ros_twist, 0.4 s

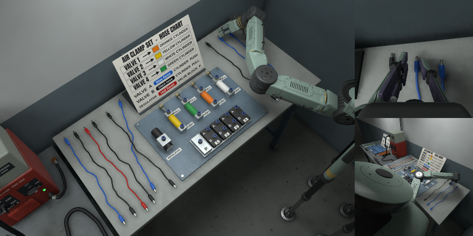R 944 -57 917, 62 12 -77, -9 -97 -23, 26. Base. Camera 161 948 2236, 38 -31 -87, -69 -72 -5

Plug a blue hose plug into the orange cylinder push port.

twist: {linear: {x: 0.003, y: -0.002, z: -0.009}, angular: {x: 0.00, y: 0.00, z: 0.00}}
gripper: {position: 0.026}
cmd_vel: {linear: {x: 0.000, y: 0.000}, angular: {z: 0.000}}
